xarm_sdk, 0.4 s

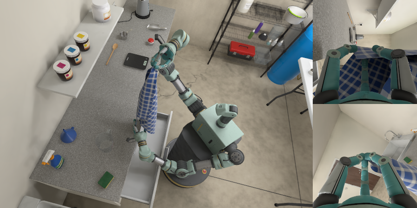R 381 -340 1656, 92 39 0, 0 0 -100, 0, tips 0 -6 147, 6 2 146, -8 5 147. L 463 -345 1082, -27 -96 7, 50 -8 86, 40, tips 0 29 146, 25 -14 147, -23 -13 147. Camera 765 154 2348, -34 -38 -86, -84 53 10
right.set_servo_cartesian([380.7, -339.6, 1655.9, -90.0, -0.2, -67.3])
right.set_gripper_position(0)
right.move_thumb(0.0, -5.7, 147.0)
right.move_index(5.8, 1.8, 145.9)
right.move_middle(-8.4, 4.7, 147.2)
left.set_servo_cartesian([463.3, -344.7, 1082.3, 85.6, 30.1, -18.1])
left.set_gripper_position(241)
left.move_thumb(0.0, 29.0, 146.3)
left.move_index(24.9, -14.3, 146.6)
left.move_middle(-23.2, -13.4, 146.8)

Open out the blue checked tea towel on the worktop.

right.set_servo_cartesian([380.7, -339.5, 1656.0, -90.0, -0.2, -67.3])
right.set_gripper_position(241)
right.move_thumb(0.0, 23.1, 126.0)
right.move_index(-26.6, -15.3, 115.4)
right.move_middle(27.0, -15.8, 115.2)
left.set_servo_cartesian([463.3, -344.7, 1082.4, 85.6, 30.1, -18.1])
left.set_gripper_position(156)
left.move_thumb(0.0, 22.4, 146.3)
left.move_index(18.6, -10.6, 146.6)
left.move_middle(-15.2, -8.7, 146.8)
